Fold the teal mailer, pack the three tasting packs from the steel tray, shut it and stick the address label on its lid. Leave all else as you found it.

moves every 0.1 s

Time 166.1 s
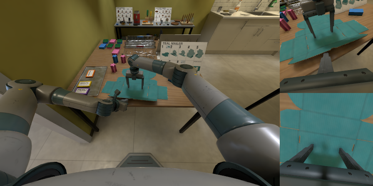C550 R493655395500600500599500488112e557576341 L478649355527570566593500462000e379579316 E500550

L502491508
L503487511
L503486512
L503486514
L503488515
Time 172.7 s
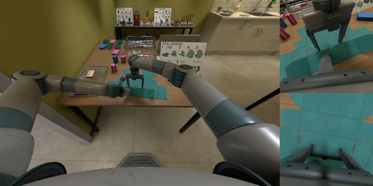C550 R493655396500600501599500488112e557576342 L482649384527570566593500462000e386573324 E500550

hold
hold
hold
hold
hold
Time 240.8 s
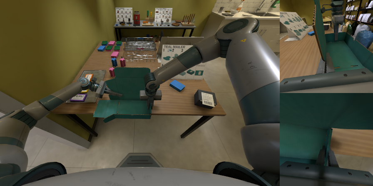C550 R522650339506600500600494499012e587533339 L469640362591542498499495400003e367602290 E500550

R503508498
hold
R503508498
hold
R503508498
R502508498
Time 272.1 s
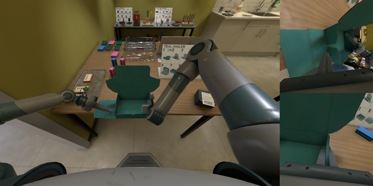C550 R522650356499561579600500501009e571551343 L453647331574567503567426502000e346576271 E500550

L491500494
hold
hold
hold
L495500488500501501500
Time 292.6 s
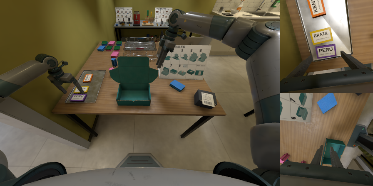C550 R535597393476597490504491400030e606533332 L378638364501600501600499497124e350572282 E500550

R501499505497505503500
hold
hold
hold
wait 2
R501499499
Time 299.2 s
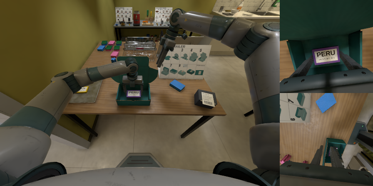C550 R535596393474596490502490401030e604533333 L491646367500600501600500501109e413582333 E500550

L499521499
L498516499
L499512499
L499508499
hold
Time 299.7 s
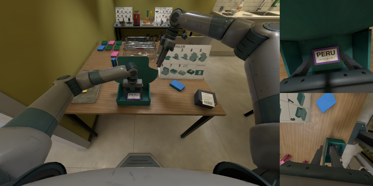C550 R535596394474596490502490401030e605533333 L491653367500600501600500501109e413586331 E500550

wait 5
L499498500
hold
hold
L499499499
hold
hold
L499500499500500500490
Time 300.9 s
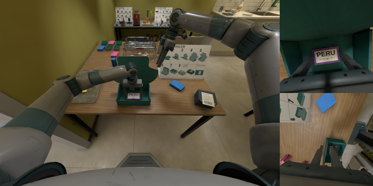C550 R535596394474596490502490401030e605533333 L491653367500600501600500501109e413586331 E500550

L499501500500500500516
L499502500
hold
hold
hold
L500495500
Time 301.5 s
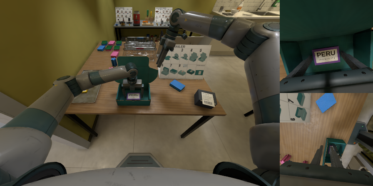C550 R535596394474596490502490401030e605533333 L490654367500600501600500501125e413587331 E500550

L500490500
L500482501
L500475501
L501468501
L501464501
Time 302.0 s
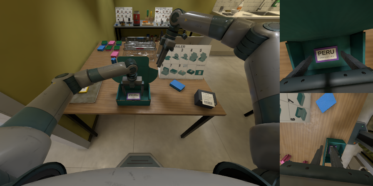C550 R535596394474596490502490401030e605533333 L490646368500600501600500501125e413583333 E500550

R499499498 L497461500
R499499496500500499470 L491460500e494477504
R497501490500500498500 L482463500
R496502484501500497500 L473469501
R495505478501500496500 L465476503
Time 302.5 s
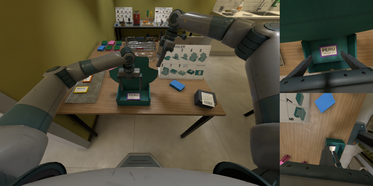C550 R534597391476597490501490401000e605533332 L485630368500600501600500501125e408574333 E500550

R495506476502500495500e504494497 L458481505
R493508474502500494500 L452486508500499500500
R491511474502500493500 L448490509
R488518473502499491500 L445494509
R484524473502499490500 L443498509e464494481
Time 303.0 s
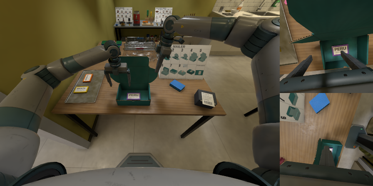C550 R531602380486599493501493400000e607530331 L465624372501600501600499502125e393570327 E500550

R483529473503499488500 L441501508499499500500
R484531474503499488500 L439502507
R485533476503499488500 L439502508500499500500
R487534479503500489500 L438501510
R489535484503500491500 L440499509501499501500
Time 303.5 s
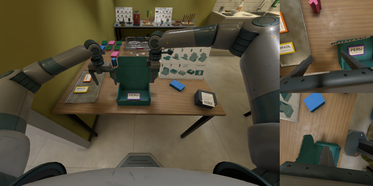C550 R524616370504600498501497400000e597531335 L439625376501600500600499503125e377569317 E500550

R491535489502500492500e473511510 L441498507500499501500
R493533493501499494500 L443500506e478494481
R495529495501499495500 L442504507500499500500
R497523497501500497500 L442510507
R499519498501500498500 L442515506
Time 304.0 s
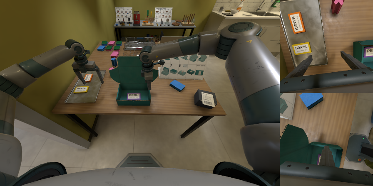C550 R521630367514599500501500400000e588535339 L412627380501600500600499504125e367567307 E500550

R500515499 L443517507501499501500
R500512500 L444518508
R500508499 L448519508
R501507499 L452522507500499501500
R501506499 L458525506e500505498
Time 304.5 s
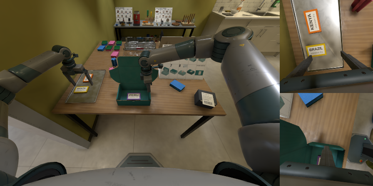C550 R521635367514599500501500400000e586538340 L388636383501600500600499505125e362569301 E500550

R501508498 L465526507
R502510499 L473527506
R502511499 L481526505
R503512499 L488524502
L494521500
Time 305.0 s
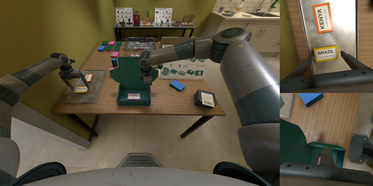C550 R521636368515599501501500400000e586539341 L376648386501600500600499506125e363573302 E500550

L498518499
L500513500
L501507500
hold
hold
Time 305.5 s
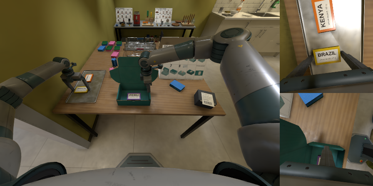C550 R521636368515599500501500400000e586539341 L376654386500600500600500506125e364576302 E500550

L501499500
hold
hold
hold
L502499500
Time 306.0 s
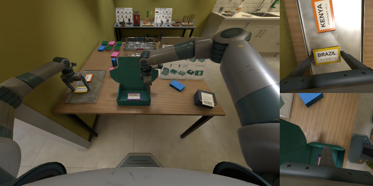C550 R521636368515599500501500400000e586539341 L376654386500600500600500506125e364576302 E500550

L503499501
hold
hold
hold
R502507499
R501503499 L501499499500500500495
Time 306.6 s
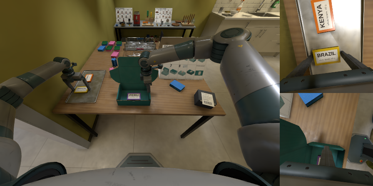C550 R521636368515599500501500400000e586539341 L376654386500600500600500506123e364576302 E500550

R502497499
R502492499 L501498499500500500495
R503486499
R502483498 L501498499501500500495
R502482498
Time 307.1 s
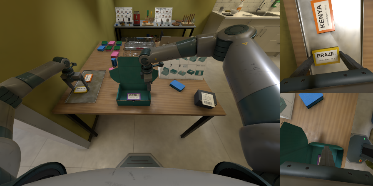C550 R521632367514599500502500400000e587537339 L376654386500600501600500506110e363576301 E500550

R502484499 L501499498500499500495
R502489500
L501499499500500500495
R501498499
L500498499500500500505
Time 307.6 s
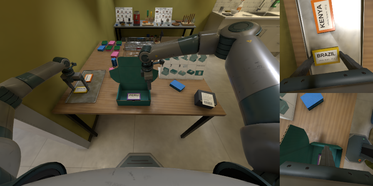C550 R521628367514599500501500400000e588535339 L376654386500600501600499506109e363576301 E500550

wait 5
L501498498
hold
hold
hold
R505489501499500503500 L503490499
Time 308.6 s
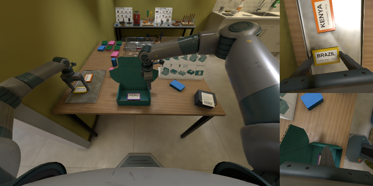C550 R521628367514599500501500400000e588535339 L376654385501600500600499506109e363576301 E500550

R509478502499500506500 L505481499
R513470504498501508500 L510472498
R514470504498501509500 L516468497
R513471507498501509500 L524467495500501500500
R513472510498500509500 L532468494e501488505
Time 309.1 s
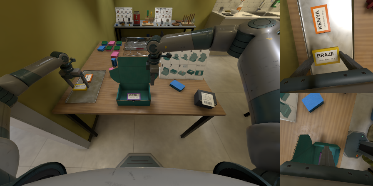C550 R526617369503600498501498400000e599531335 L381643385500600501600500506109e362572301 E500550

R514472513497500509500e520496491 L540470493
R515472516497500509500 L546471493
R514470518498501509500 L551474492
R513471519498501509530 L553477489500501500500
R510474519498501509500 L555480488
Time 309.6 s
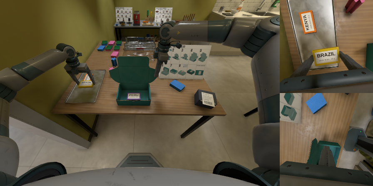C550 R531605377490599494501494400015e607529331 L400631382500600501600500505109e364568304 E500550

R508478519498500509500 L558482488
R506484519498500507500 L559487489499501499500
R504488520499500506500 L560492491
R503492520499500504500 L561496492e527502525
R502494520499500504500 L562498493500501500500
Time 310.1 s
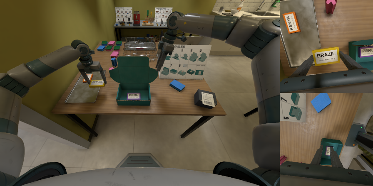C550 R533598386479597491501491400030e608531331 L426626378500600501600500504109e371568312 E500550

R502495520499501504500 L563498491
R503495519500501504500 L564499490500501500500
R503496513 L564499489
L563499488
L561499488500501499500e538503523
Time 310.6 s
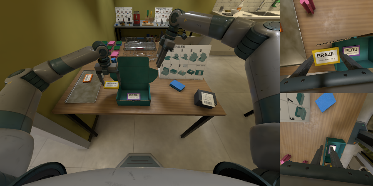C550 R534596393475596490501490401030e605533333 L453626374500600501600500503109e386570323 E500550

R500499499500500500500 L559501488
L557504490500501499500
L554508491
L550512492500501500500
L545514492
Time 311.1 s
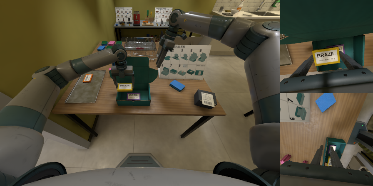C550 R534597393475596490501490401030e604533333 L478629370500600500600500502109e403573331 E500550

L536517494
L527520495
L518523496
L513524497
L508525497
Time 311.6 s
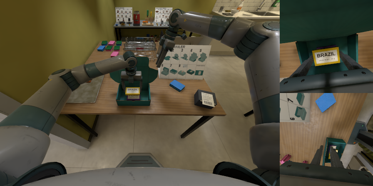C550 R534597393475596490501490401030e604533333 L490639369500600500600500502109e413579334 E500550

L505525498
L502522499
L500520500e502508498
L500515500
L499512500
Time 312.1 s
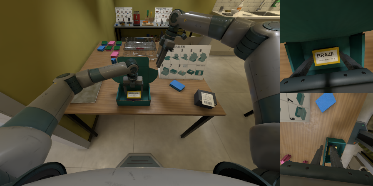C550 R534597393475596490501490401030e604533333 L491649369500600500600500502109e414584332 E500550

hold
L500503499
hold
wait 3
R498498498
hold
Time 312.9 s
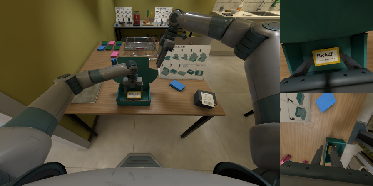C550 R534597393475596490501490401030e604533333 L491650369500600500600500502109e414585332 E500550

hold
hold
hold
L500500499500500500516
hold
hold
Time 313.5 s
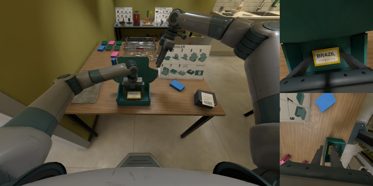C550 R534596393475596490501490401030e604533333 L491651369500600500600500502125e414585332 E500550

L499499499
L499497499
L499493498
L499486498
L499480497
L499474497
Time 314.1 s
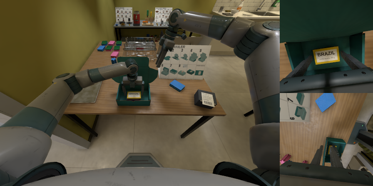C550 R534596393475596490501490401030e604533333 L491647368500600500600500502125e413583333 E500550

L498471498
L494468499
L491467500
L484467500501500500500
L476470500
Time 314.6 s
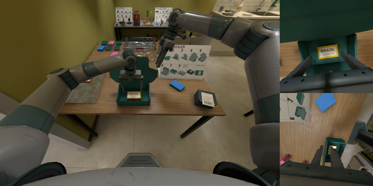C550 R534596393474596490501490401030e604533333 L488634368501600501600499502125e410576334 E500550

L466476499501500500500
L457482499502500500500
L452488499e461491485
L448491501502499501500
L446494503502499501500
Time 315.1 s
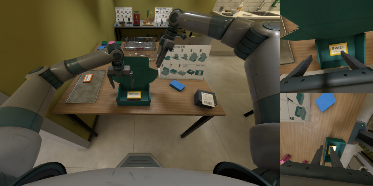C550 R534596393475596490501490401030e604533333 L470626369500600504600499502125e395572328 E500550

L445497504503499501500
L443499505504499500500
L442499506504499500500
L441499506504499500495
L442499507503499501500e465494472
